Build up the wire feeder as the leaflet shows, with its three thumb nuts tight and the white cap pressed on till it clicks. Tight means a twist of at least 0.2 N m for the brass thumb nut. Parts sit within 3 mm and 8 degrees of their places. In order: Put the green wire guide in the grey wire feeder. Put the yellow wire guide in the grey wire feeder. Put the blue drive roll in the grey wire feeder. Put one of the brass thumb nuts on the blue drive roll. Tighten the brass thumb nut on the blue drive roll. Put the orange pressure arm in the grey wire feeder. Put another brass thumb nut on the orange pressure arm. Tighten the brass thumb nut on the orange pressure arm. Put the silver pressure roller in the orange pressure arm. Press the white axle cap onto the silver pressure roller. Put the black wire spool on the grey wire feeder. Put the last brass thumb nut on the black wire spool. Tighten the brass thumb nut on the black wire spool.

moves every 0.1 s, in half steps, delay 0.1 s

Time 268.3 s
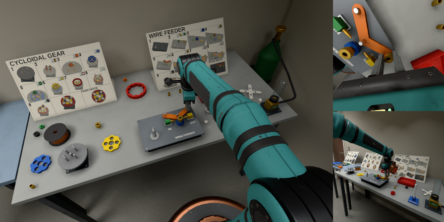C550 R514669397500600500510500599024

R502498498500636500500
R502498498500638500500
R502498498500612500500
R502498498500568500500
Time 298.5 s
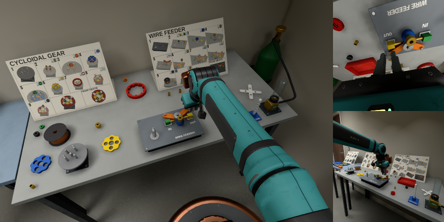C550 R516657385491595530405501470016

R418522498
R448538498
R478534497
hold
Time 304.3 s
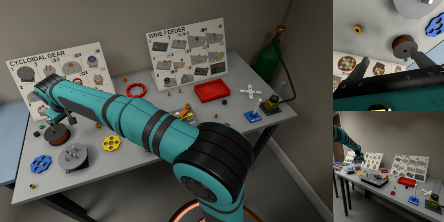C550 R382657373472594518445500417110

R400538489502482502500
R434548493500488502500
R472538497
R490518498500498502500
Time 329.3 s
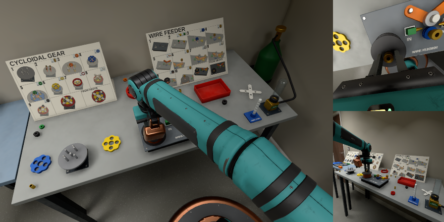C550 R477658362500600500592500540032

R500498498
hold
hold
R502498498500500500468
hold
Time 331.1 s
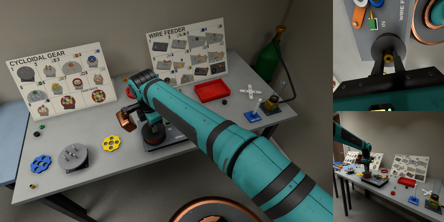C550 R477659362500600500540500408024

R500498500502636500500
R500498500502638502500
R500498500502638500500
R500498500502638500500
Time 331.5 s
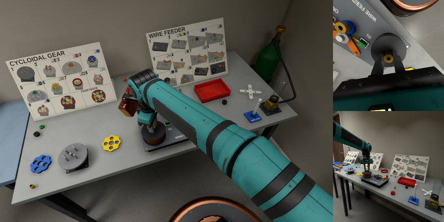C550 R477659362500600500459500409024

R500498500502636500500
R500498500502636500500
R500498500502636500500
R500498500502638500500
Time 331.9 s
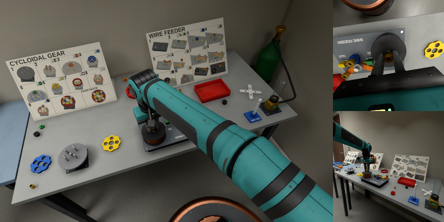C550 R476659361500600500402500479024

R500498500502638500500
R500498500502638500500
R500498500500636500500
R500498500500636500500
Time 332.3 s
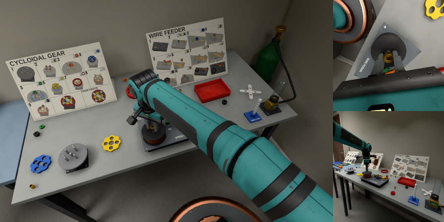C550 R476659361500600500414500550024

R502498500500638500500
R502498500500638500500
R502498500500638500500
R502498500500636500500
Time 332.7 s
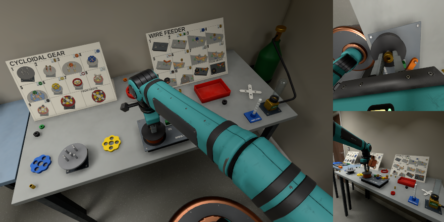C550 R476659362500600500490500599024

R500498500500636500500
R500498500500612500500
R500498500500568500500
hold
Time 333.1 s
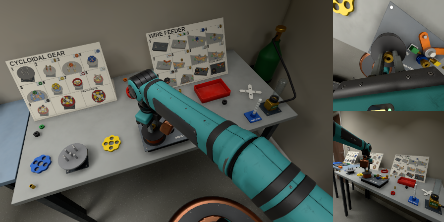C550 R476659362500600500561500579024

hold
hold
R502498500500500500510
R502498500500500500508
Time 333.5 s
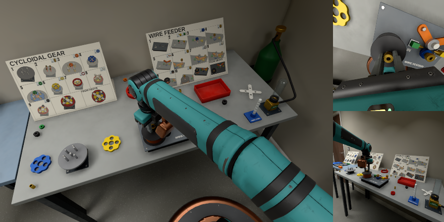C550 R476659362500600500566500575024

hold
hold
R500498496500492500500
R500498496500452500500
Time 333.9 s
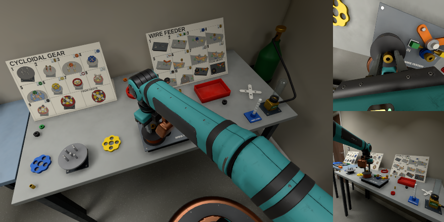C550 R477659362500600500566500575032

R500498498500408500500
R502498498500374500500
R502498500500364500500
R500498498500362500500
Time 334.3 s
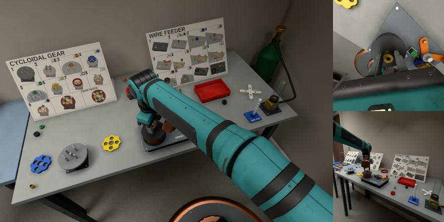C550 R476659362500600500528500596032

R500498498502364500500
R500498498502364500500
R502498498500364500500
R502498498500362500500
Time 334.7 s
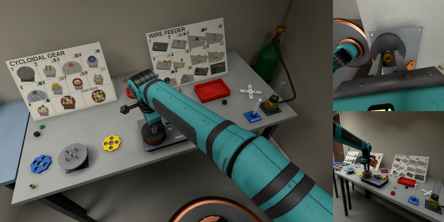C550 R476659362500600500448500585032

R502498498500362500500
R500496498500362500500
R500496498500364500500
R500498498500364500500
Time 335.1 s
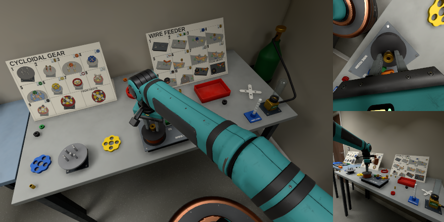C550 R476659362500600500402500518032

R502498498500364502500
R502498498500362500500
R502498500500362500500
R500498500500362500500
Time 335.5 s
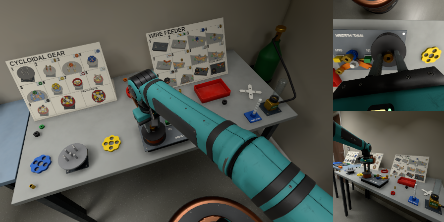C550 R476659362500600500421500439032

R502498498500364500500
R502498498500364500500
R502498498500364500500
R500498498498364500500
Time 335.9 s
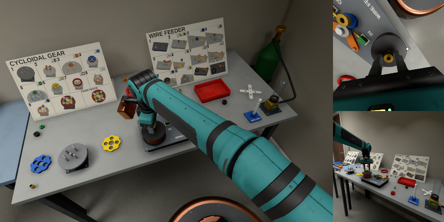C550 R476659362500600501503501400032

R500498498498362500500
R500498498498362500500
R502498500500362500500
R502498500500364500500
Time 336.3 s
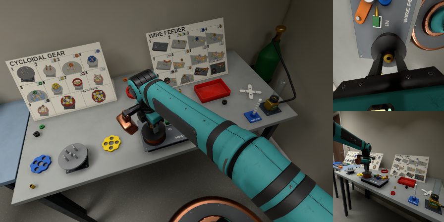C550 R476659362500600500569500428032

R502498498500364500500
R500498498500364500500
R500498498500370498500
R500498498500408498500
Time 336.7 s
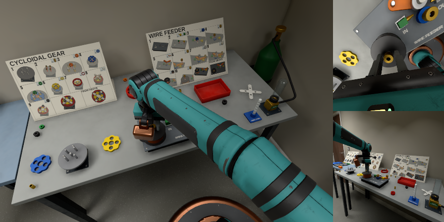C550 R476659362500600500600500502032

hold
hold
hold
hold
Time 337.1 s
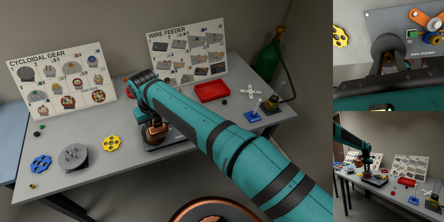C550 R476659362500600500591500542032

R502498498500500500468
hold
hold
hold
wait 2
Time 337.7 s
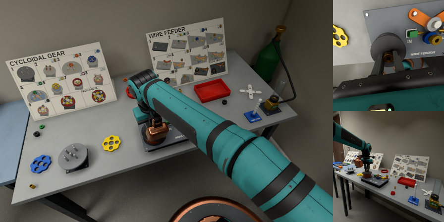C550 R476659362501600500591500542024

R500498500500526500500
R500498500500570502500
R500498500502612502500
R500498500502632500500
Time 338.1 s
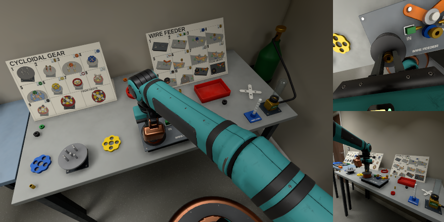C550 R476659362500600500598500519024

R500498500502636500500
R500498500502638502500
R500498500502638502500
R500498500502638502500
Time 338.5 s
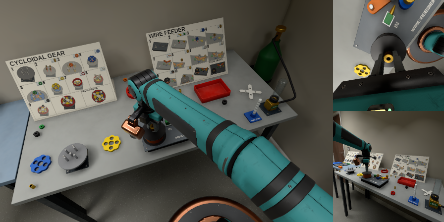C550 R476659362500600500574500433024

R500498500502636500500
R500498500502636500500
R500498500502638500500
R500498500502638500500
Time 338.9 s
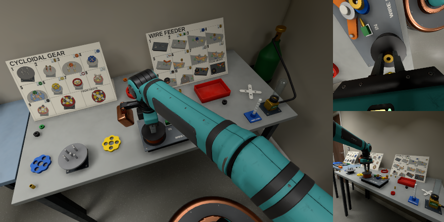C550 R476659362501600500510499401024

R500498500502638500500
R500498500502636500500
R500498500502638500500
R500498500502638500500
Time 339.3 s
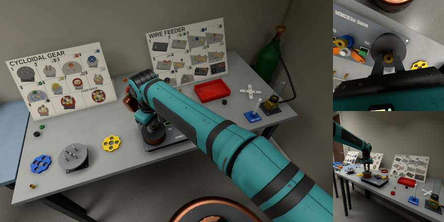C550 R476659362500600499433499426024

R500498500502638500500
R500498500502636498500
R500498500502636498500
R500498500502636498500
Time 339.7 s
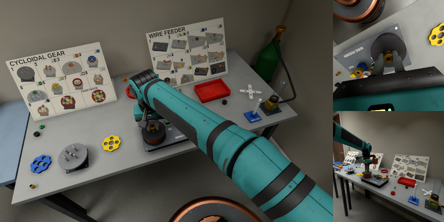C550 R476659362500600500400500500024

R500498500502638500500
R500498500500638500500
R500498500500638500500
R500498500500636500500
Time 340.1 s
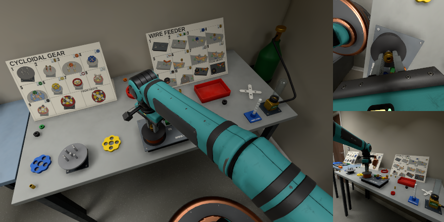C550 R476659362500600500433500575024

R500498500500636500500
R500498500500638500500
R500498500500638500500
R500498500500638500500
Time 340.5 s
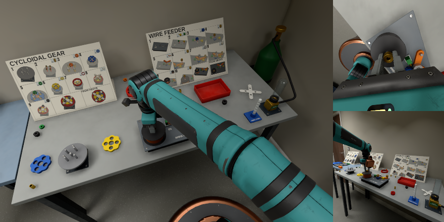C550 R476659362500600500511500599024

R500498500500612500500
R500498500500568500500
hold
hold
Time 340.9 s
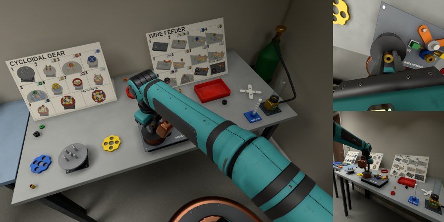C550 R476659362500600500565500576024

hold
R500498500500500500510
R500498500500500500508
hold
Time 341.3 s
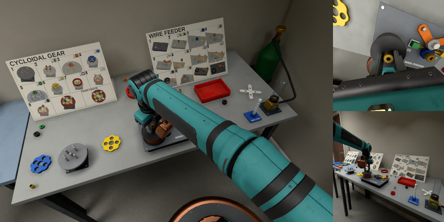C550 R476659362500600500566500575034

hold
R502496496500490500500
R502498498500452500500
R502498498500408500500
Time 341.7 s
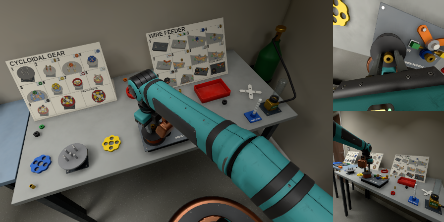C550 R476659362500600500560500580032

R500498498500376500500
R500498498500364500500
R500498498502362500500
R502498498502362500500
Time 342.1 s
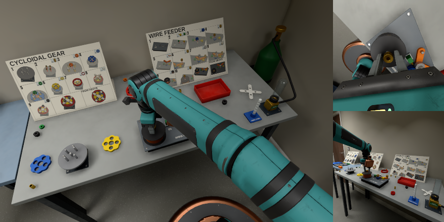C550 R476659362500600500497500600032

R502498498500364500500
R502498498500364500500
R500498498500364500500
R500498498500362500500
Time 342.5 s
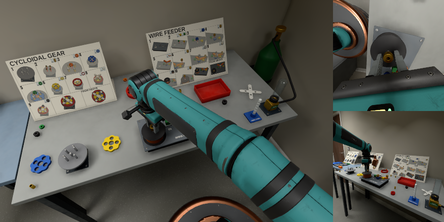C550 R476659362500600500424500565032

R500496498500362500500
R502498498500362500500
R502498498500364500500
R502498498500364500500
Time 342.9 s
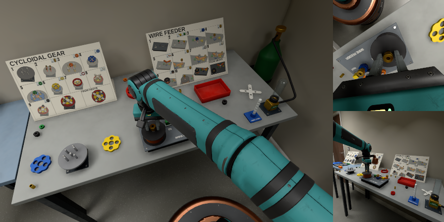C550 R476659362501600500401501487032

R500498500500364502500
R502498500500362502500
R502498498500362500500
R502498498500362500500
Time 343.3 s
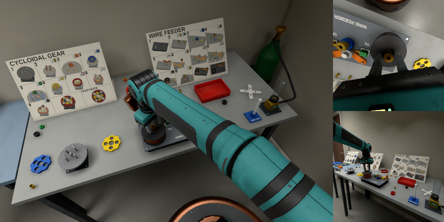C550 R476659362500600500453500412032

R500498498500364500500
R500498498500364500500
R500498498500364500500
R502498498500362500500
